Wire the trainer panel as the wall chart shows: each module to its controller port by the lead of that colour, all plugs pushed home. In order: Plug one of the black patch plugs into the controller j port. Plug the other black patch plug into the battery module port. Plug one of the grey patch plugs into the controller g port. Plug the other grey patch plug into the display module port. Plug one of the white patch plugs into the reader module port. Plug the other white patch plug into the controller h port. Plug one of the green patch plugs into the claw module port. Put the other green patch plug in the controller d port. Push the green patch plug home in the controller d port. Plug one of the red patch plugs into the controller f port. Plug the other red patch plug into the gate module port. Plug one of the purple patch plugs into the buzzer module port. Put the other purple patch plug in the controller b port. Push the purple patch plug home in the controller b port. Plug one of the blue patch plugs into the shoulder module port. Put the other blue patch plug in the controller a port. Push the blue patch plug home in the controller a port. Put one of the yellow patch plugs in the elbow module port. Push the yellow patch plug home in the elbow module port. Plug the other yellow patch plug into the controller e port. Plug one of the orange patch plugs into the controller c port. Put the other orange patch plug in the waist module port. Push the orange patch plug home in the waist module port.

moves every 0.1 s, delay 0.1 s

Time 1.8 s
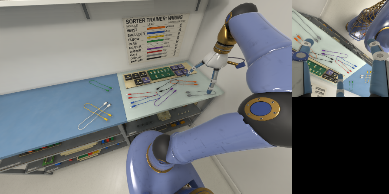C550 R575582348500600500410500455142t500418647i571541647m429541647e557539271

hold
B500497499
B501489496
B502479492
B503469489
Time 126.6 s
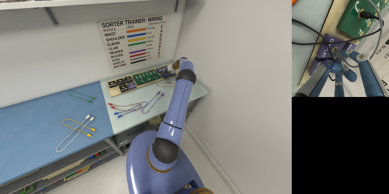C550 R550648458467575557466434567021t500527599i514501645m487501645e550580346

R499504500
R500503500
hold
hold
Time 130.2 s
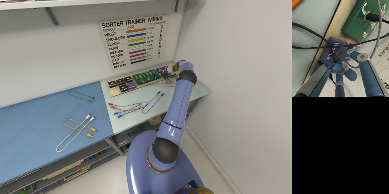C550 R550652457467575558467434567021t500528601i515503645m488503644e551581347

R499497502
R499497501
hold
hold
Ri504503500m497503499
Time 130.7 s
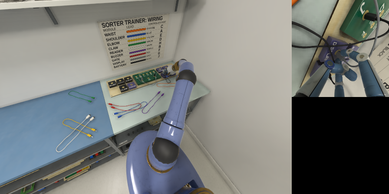C550 R550651457467575557466434567021t500528601i515500645m487501644e551581346

Ri506504499m494504499
Rt500500501
Rt500500502i507504500m494504499
R500501500t500500501i501504501m496505501
Rt500499498i498504502m499504503
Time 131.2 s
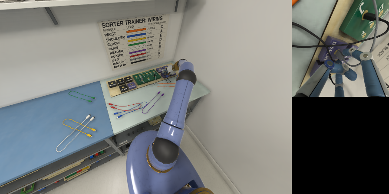C550 R550651457467575557466434567029t500528602i520504644m482504643e551581346

Ri495503502m503503503
Ri496502501
Rt500500499m502501501
Ri499501500
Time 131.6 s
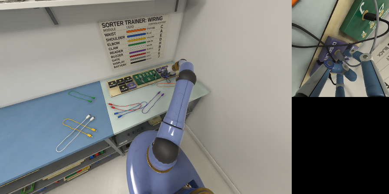C550 R550651457467575557466434567029t500527600i518508646m482509646e551581346

Rt500500501
Rt500500501
R500498499t500501502
R503489493t500501502
R505479485
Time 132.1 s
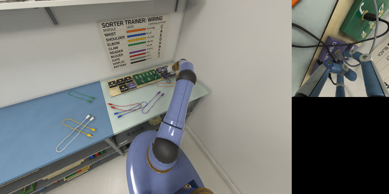C550 R550651457467575557466434567029t500528601i517509646m483509646e551581346

R498471474t500500501
R487469466499499500500
R478473462497497499500m501500500
R471480462496494498500
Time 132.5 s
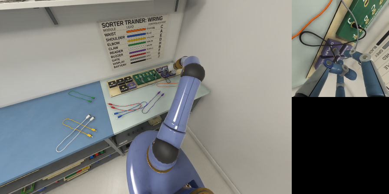C550 R548639446467575557466434567029t500528602i517509646m483509646e551566337

R466486463494491497500
R463489463492488496500
R461492466491486494500
R460494469490485493500
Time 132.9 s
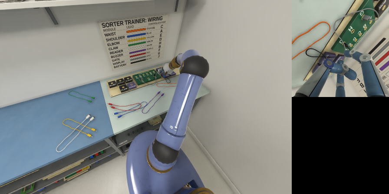C550 R533633430464581546454442567028t500528602i517509646m484509646e544553327

R461495473490484492500
R461496475490484492500
R460496475491484492500
R460496474492484491500
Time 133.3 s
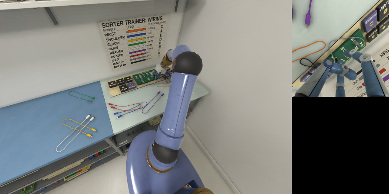C550 R517632418466590528434456561028t500528602i517509646m484509646e535548324

R461497474493484490500
R461499475493484490500
R461498477494485490500
R461498477494485490500
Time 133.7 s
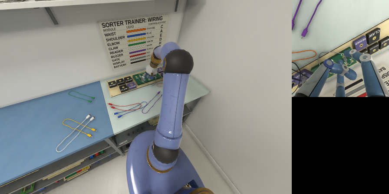C550 R501631406474596512416472547028t500528602i517509646m484509646e526545322

R461498475495484489500
R461499474496484489500
R462499473496485489500
R462500474497485489500
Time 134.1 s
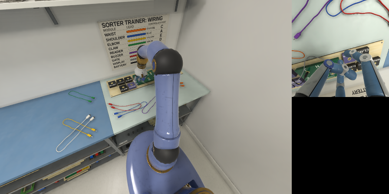C550 R485630395488599502405488528028t500528602i517509646m484509646e517544320

R462500474498485489500
R461499473498485488500
R462500473499484488500
R462501473500484489500
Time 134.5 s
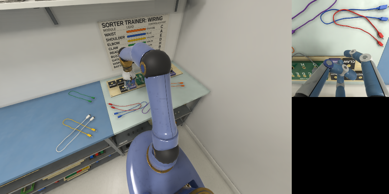C550 R469630384505600498400505506028t500528602i517509646m484509646e508544318

R462501473500485489500
R461502472501485489500
R460504472502485489500
R460503472502485489500
